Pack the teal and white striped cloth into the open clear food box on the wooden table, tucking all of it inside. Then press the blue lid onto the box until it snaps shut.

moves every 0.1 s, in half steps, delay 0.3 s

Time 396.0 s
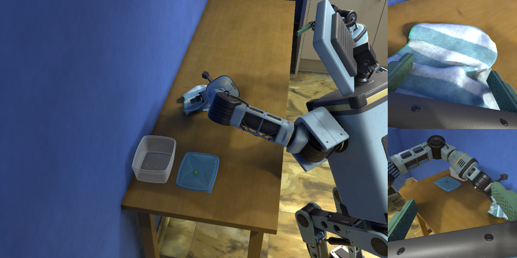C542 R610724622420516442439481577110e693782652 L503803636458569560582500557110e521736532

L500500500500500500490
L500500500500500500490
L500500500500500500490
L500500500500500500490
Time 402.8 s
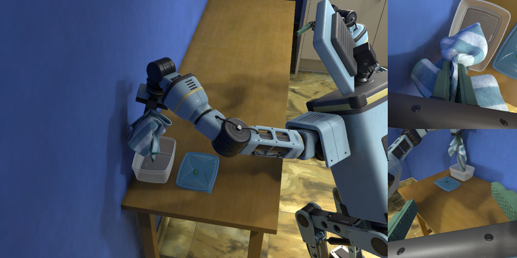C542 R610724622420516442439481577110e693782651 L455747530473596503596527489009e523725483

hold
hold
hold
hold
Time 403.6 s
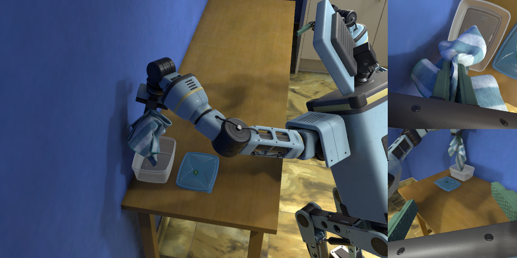C542 R610724622420516442439481577110e693782651 L455747530473596503596527489009e523725483

hold
hold
hold
hold
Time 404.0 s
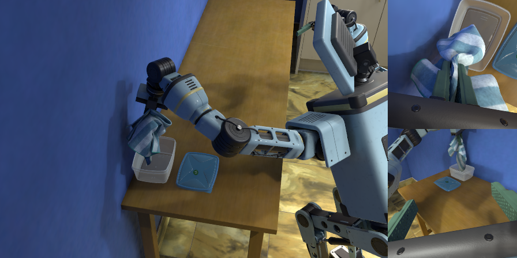C542 R610724622420516442439481577110e693782651 L455747530473596503596527489009e523725483

hold
hold
hold
hold
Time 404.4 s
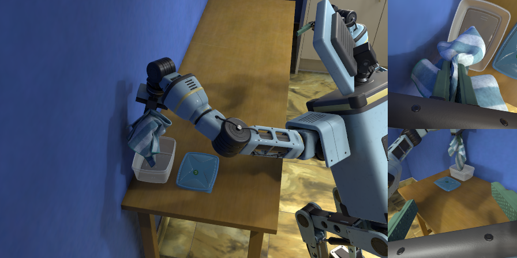C542 R610724622420516442439481577110e693782651 L455747530473596503596527489009e523725483

hold
hold
hold
hold
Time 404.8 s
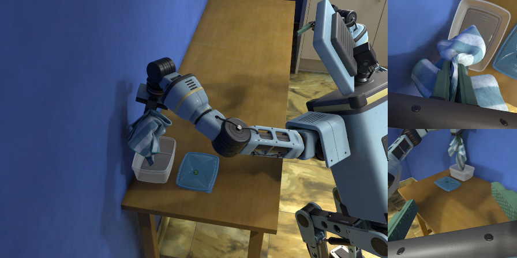C542 R610724622420516442439481577110e693782651 L455747530473596503596527489009e523725483

hold
hold
L503520508
L503544516
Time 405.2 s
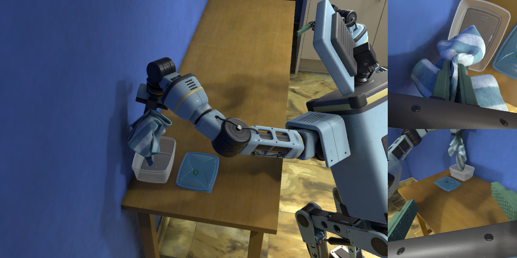C542 R610724622420516442439481577110e693782651 L455747530473596503596527489009e523725483

L504570524
L502584528e491542489
L504594526
L504596522
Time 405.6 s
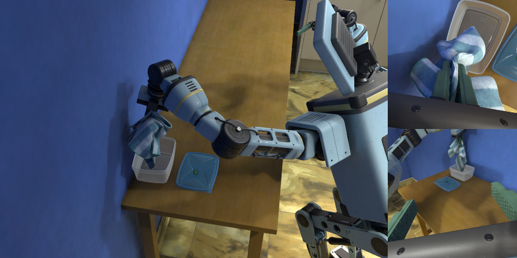C542 R610724622420516442439481577110e693782651 L455751531473596502596527489009e523727482

L501592514
L500588506502502500500
L500584504
L500580502
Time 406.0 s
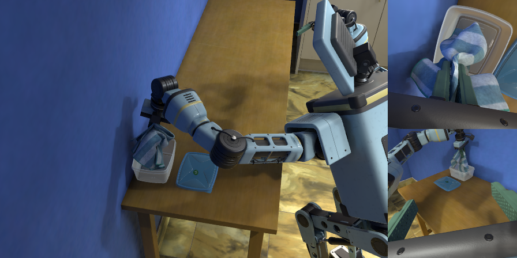C542 R610724622420516442439481577110e693782652 L456770537473596502596527489009e521735480

L500572502
L500566500
L500554500
L500540500
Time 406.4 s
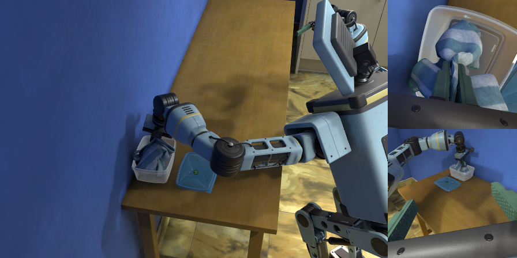C542 R610724622420516442439481577110e693782652 L456789538473596503596527489009e520741478

L500522500
L500508500
hold
hold
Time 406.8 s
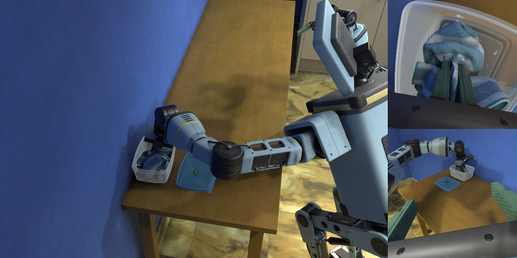C542 R610724622420516442439481577110e693782652 L456800538473596503596527489009e520744477

L500502500500500500540
L500500500500500500540
L500500500500500500540
L500500500500500500526
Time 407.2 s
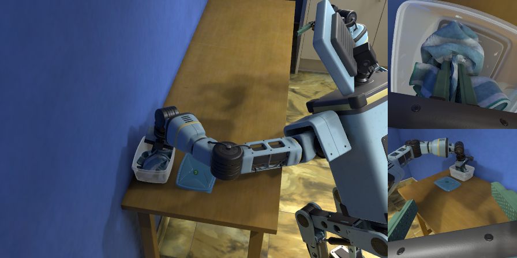C542 R610724622420516442439481577110e693782652 L456801538473596503596527489010e520744477

hold
hold
L500498500
L500482500
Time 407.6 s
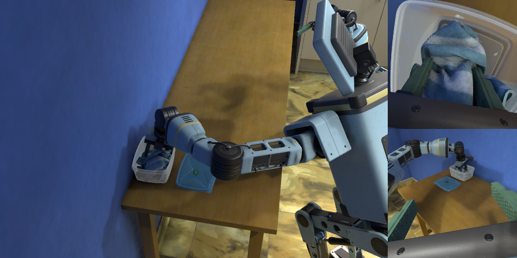C542 R610724622420516442439481577110e693782652 L456801538473596503596527489058e520744477

L500458500
L500438500
L502428500
L506424504502494506500
L513426507507488512500e505498488
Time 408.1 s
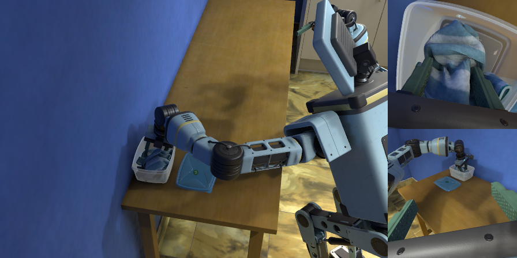C542 R610724622420516442439481577110e693782652 L456797538473596503596527489058e520743477

L519440511511482517500e506516477
L523458512514478521500e508520473
L523468514516476523500
L523472514514478521500
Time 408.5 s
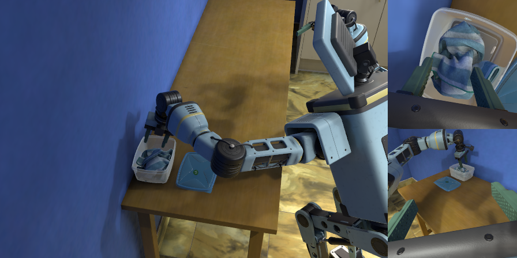C542 R610724622420516442439481577110e693782652 L457782538469595505595532493058e521741476

L519478511511482517500
L513484507507488512500
L506492504504494506500
hold
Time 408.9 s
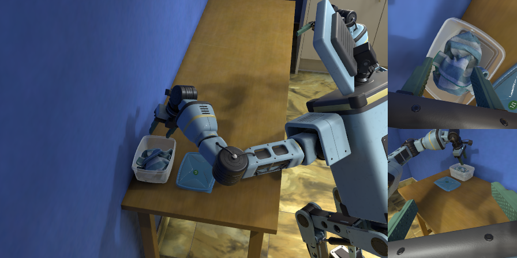C542 R610724622421516442439481577110e693782651 L462774541453588507588546513058e522744471

hold
L499508488501498492483
L500516474503496484460
L499524458504496476460
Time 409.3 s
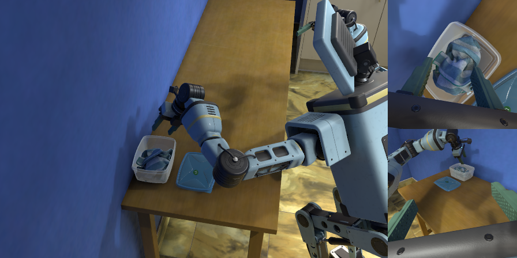C542 R610724622420516442439481577110e693782651 L464771542447585508584550520058e523745470

L498532452506494471460
L497546462504494478500
L496558478503498488460
L497560492502500494472
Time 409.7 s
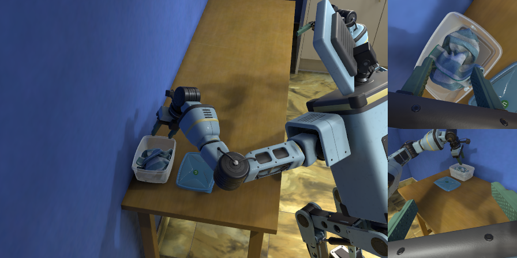C542 R610724622420516442439481577110e693782651 L464774537457590509588541523057e523748468

L496558498
L496554502
L496554502
L496548500
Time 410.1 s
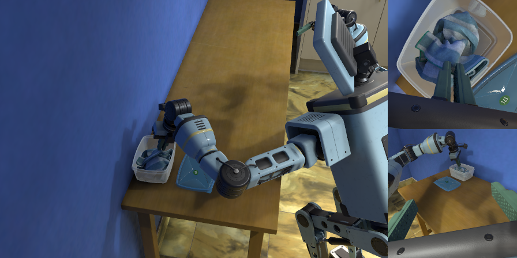C542 R610724622420516442439481577110e693782651 L463785532467594510592529526000e524754466

L498534500
L500498500
L500458502500500500514
L498420504500500500507
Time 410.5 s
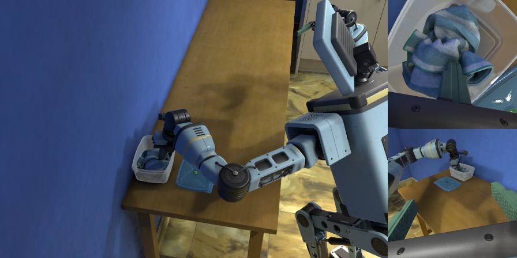C542 R610724622420516442439481577110e693782651 L463797532467594510592529526000e525756465

L499404508500500500530
L494406529
L490420549500500500540
L490442549500500500527
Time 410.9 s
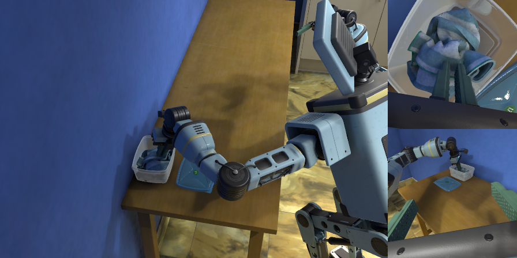C542 R610724622420516442439481577110e693782651 L462790532467594510592529526013e524754466

L493464535e493462535
L495484516e495488518
hold
hold
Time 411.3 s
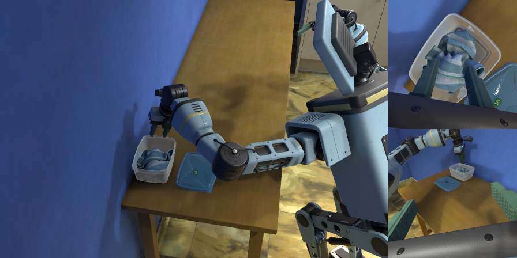C542 R610725622420516442439481577110e693782651 L461773540467594510592529526045e522740474

hold
R500496500 L500496500
R500490498e506486500 L500488498e504480498
R502478498e512472497 L500476498500500502500e506462498
R504468498e512462497 L500466498e508450497
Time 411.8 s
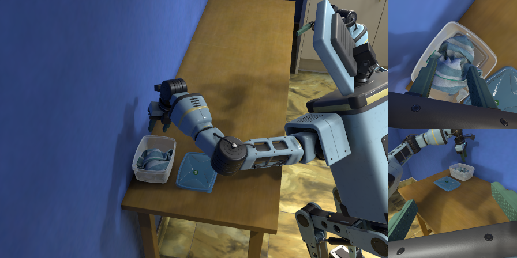C542 R610724622420516442439481577110e693782652 L460771542467594510592529526045e521738476

R502460500e510454497 L502460500e508444499
R500452500e506446498 L500450500e508436501
R500448500e506446498 L500448500e508434501
R500454500e506452496 L500454498e508440501
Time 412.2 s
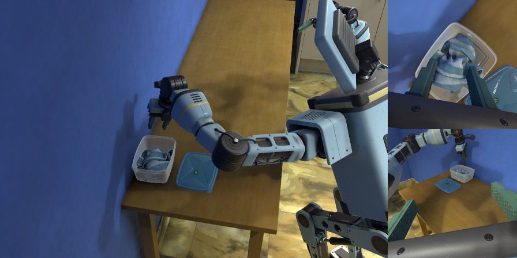C542 R610720622421516441439481577110e695777651 L460766542467594511592530526045e522731476

R500456500502500502500e506452496 L500456500e508442501
R500458500e506454496 L500456500e506442502
R500458500500500500500e506454496 L500456500e506444502
R500456500e504454496 L500456500e506444502
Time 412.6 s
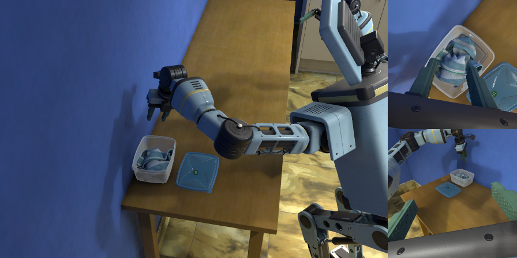C542 R610709622421516442439481577110e696766651 L460755542467594511592530526045e524718476

R500456502e504452496 L500458500e508442501
R500456500e504452496 L500456500e508442501
R500454500e506452496 L500454500e508442501
R500452500e504448496 L500452500e508440503
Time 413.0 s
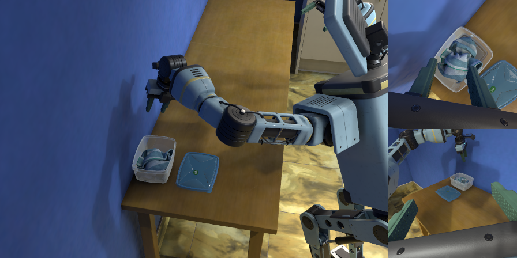C542 R610700622420516442439480577110e697755650 L460745542467594511592530526045e526705476

R500454500e506450496 L498452500e508442503
R500454500e506450496 L500454500e508442503
R500458500e506454496 L500456500e508442501
R500458500e506454494 L500456500e508444501
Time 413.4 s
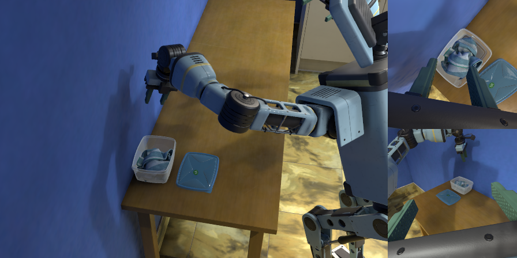C542 R610689622421516442439480577110e698745649 L460736542467594511592530526045e527693477

R500458500e508452493 L500458500e508442503
R500458500e508452493 L500458500e510440503
R500460500e507454491 L500460500e510440505
R500468502e511458489 L500466500e508442505
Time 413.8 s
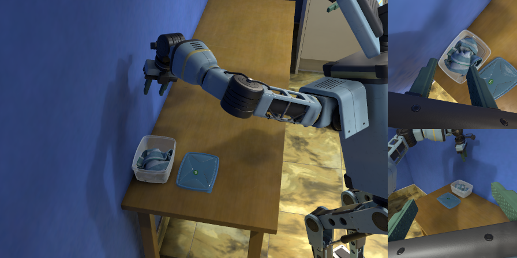C542 R610680622421516441439480577110e699734648 L460726542467594511592530526045e529680478

R498480504e513466487 L500480500e506450506
Re509482491 Le505466508
R498500502498500498500 L498502502
R498502500
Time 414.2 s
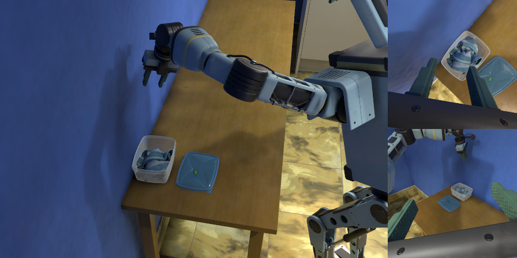C542 R610672622421516442439480577110e701724646 L460718542467594511592530526045e531667479

L500496500500500500500
R500496498
hold
hold
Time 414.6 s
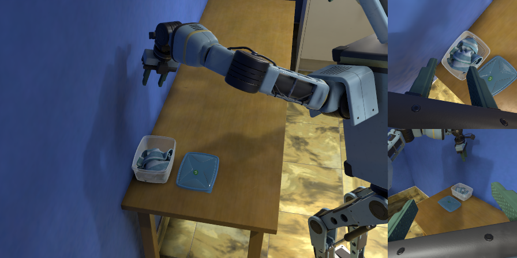C542 R610671622421516441439482577110e702722645 L460718542467594510592529526045e531663481

L500500502502500500500
L503504508506502500500
L505510514510506497500e501502492
L507516517514508497500e501500492
L510518521518510497500e503504484
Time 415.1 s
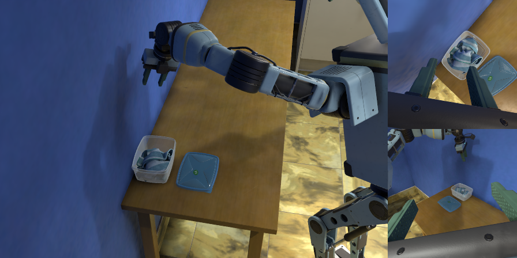C542 R610671622421516441439482577110e702722645 L460717542467594510592529526045e531663481

L514520527524510496500e500508480
L516520531528510496500e500510478
L519522535532510496500e500512476
L521522536536510495500e500514474
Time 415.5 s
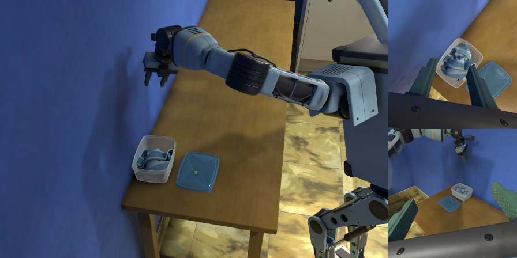C542 R610671622421516441439482577110e702722645 L462721546470593521594525523045e531664478

L519520539538506495500e502516472
L519518539540502497500e500520472
L517514537544500497500e502522470
L514512531546494496500e502524470
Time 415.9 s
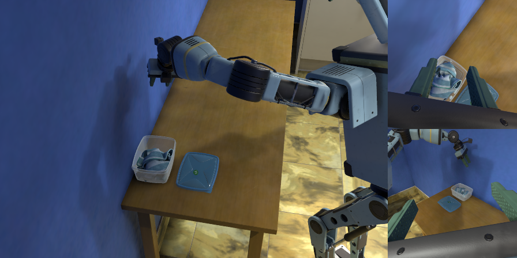C542 R610671622421516441439481577110e702722645 L466725554475586544596516522045e532666473

L510512523544488499500e502528468
L503510518542482499500e502528470
L499516508540476497500e500530474
L494522498536472495500e500534474
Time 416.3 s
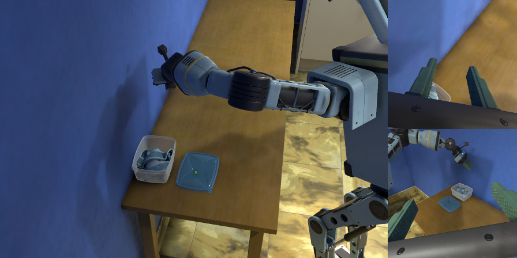C542 R610671622421516441439482577110e702722645 L470729561477569568596506526045e532671468

L491528487530466496500
L490540477524462494500
L494552468517458493500e500536480
L497560460511458489500e500538480
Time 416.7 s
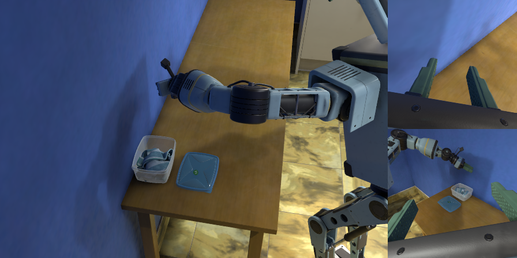C542 R610671622421516441439481577110e702722645 L470732564465548581590494543045e532677462

L502572452503458488500e501538482
L512576449497458486500e499534488
L522584446491460483500e499528492
L530584444485464483500e500528494
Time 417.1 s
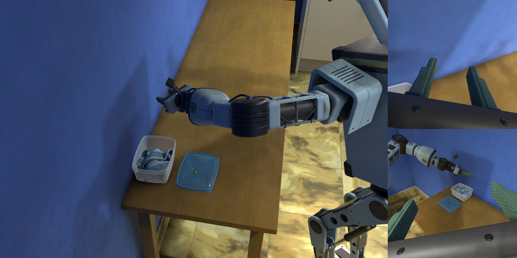C542 R610671622421516441439482577110e702722645 L468743557444541572573482566045e532684457

L540584445481468481500e498528496
L544574448481472481500e498524498
L548570450479478482500e500522496
L553566454479482482500e500520496
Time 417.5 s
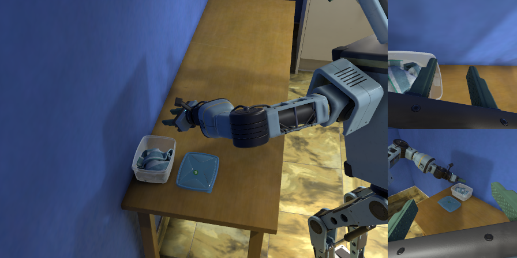C542 R610671622421516441439482577110e702722645 L473761546432552551548480585045e532691455

L549550460479484484500e500520498
L543544465481488485500
L538534471485492487500
L530526478487494491500
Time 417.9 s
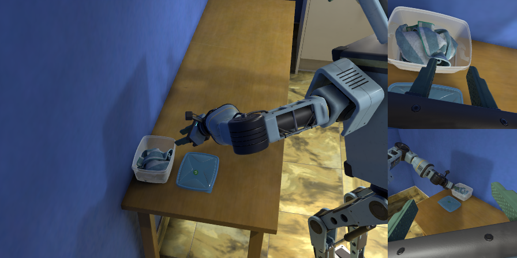C542 R610671622421516441439482577110e702722645 L483775535433567530531489594045e532696455

L521516486492496495500
L511508491496498496500
L504502496498498498500
hold
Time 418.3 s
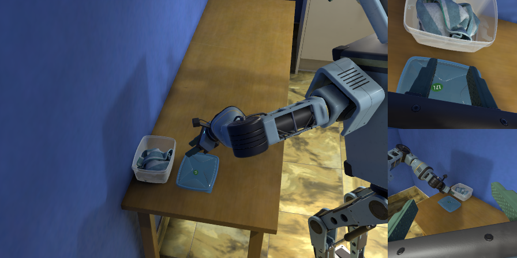C542 R610671622421516441439481577110e702722645 L492783529437576517524498597045e531698455

hold
hold
hold
L486514503500500500512
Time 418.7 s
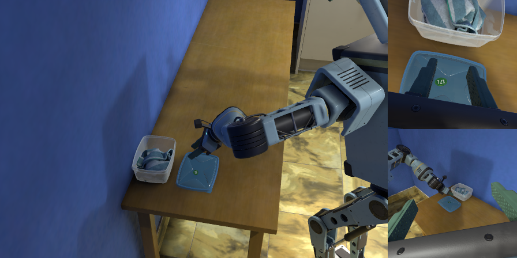C542 R610671622421516441439481577110e702722645 L493784527439578514522500597045e531699455

L471532508500500500535
L455550514500502500500
L447560514500502500530
L447566514
L453564512500500500506
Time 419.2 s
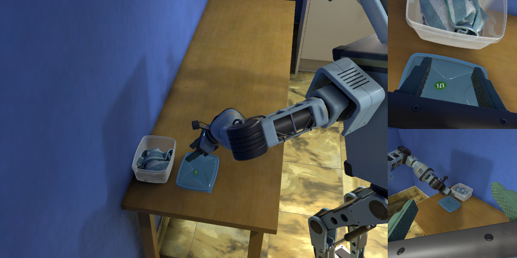C542 R610671622421516441439481577110e702722645 L490787528439578514522500597068e531703456

L467554509
L482542505
L492532503e499520512
L496524500
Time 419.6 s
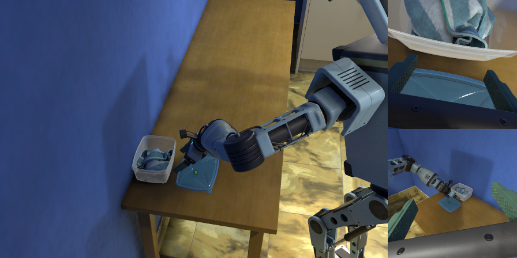C542 R610671622421516441439481577110e702722645 L479801531439578514523500597100e530717460

L498512500
hold
hold
L512500493
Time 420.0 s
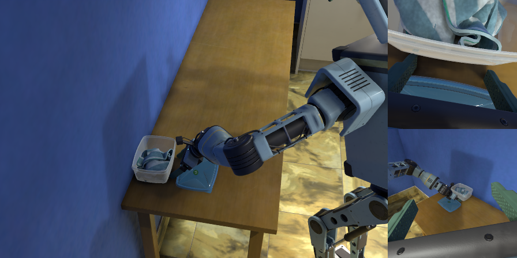C542 R610671622421516441439482577110e702722645 L476808532439578515523500597099e531723462

L525498484498502500500
L542496473
L555496462500504502500
L565500457500506504500
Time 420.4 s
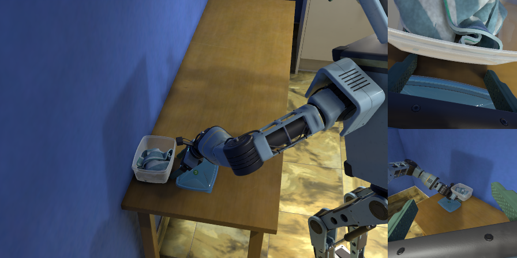C542 R610671622421516441439481577110e702722645 L477808532439578515523499597100e531722462

L569502455
L569502455500504502500
R500500500 L569502455500506502500
L571502454500506502500
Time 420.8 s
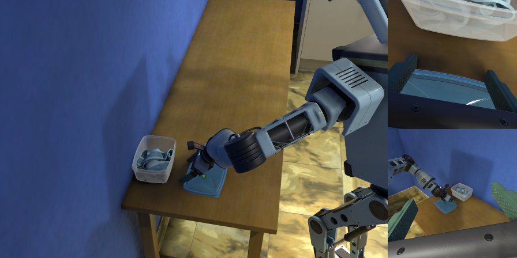C542 R610671622421516441439481577110e702722645 L488808524438577517526500597100e531714457

L571502452500506502500
L569502453500504502500
L569502455500504502500
L569502455500506502500
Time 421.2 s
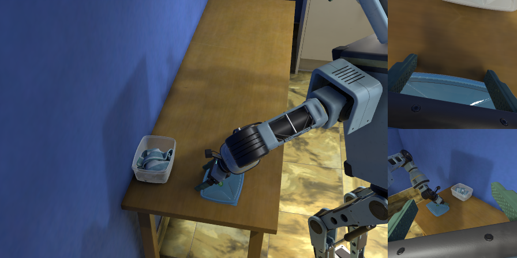C542 R610671622421516441439481577110e702722645 L503808514437575519529500596100e532706454

L569502453500506502500
L569502453500504502500
L569502453500504502500
L569502455500506502500
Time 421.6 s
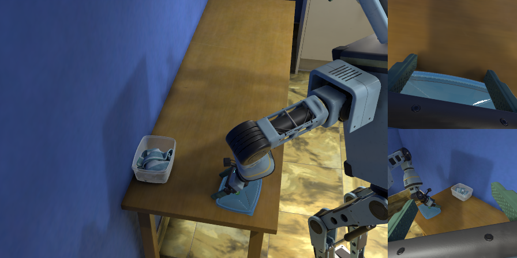C542 R610671622421516441439481577110e702722645 L518808504436574522532500595100e532702453

L565502457500506502500
L553504464498504502500
L538504475498502502500
L521502486
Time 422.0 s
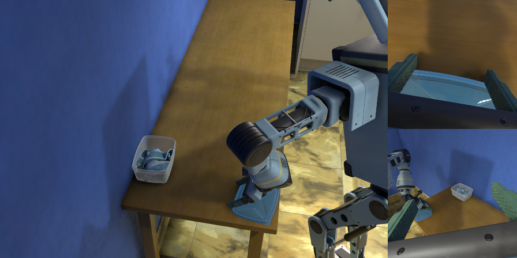C542 R610671622421516441439481577110e702722645 L533807494436573525536499593100e533704452

hold
hold
hold
hold
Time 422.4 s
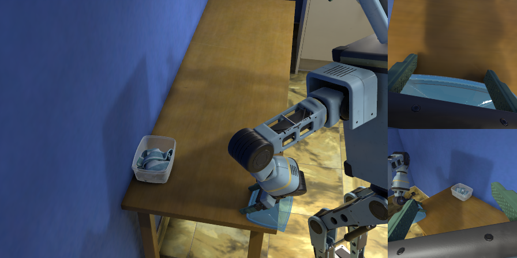C542 R610671622421516441439481577110e702722645 L541807488436572526537500593100e534707451

L496478502
L496452502502500500497
L502436500512494499500
L512436495522488498495
L519456492528486498500
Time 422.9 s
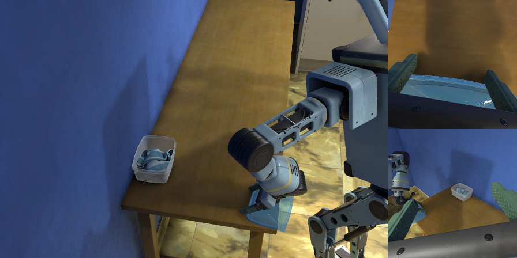C542 R610671622421516441439481577110e702722645 L541806488436572526537500593100e533706451

L527482490532484498495
L531496488534482497500
L531496486534482497496
L531496488534482497500
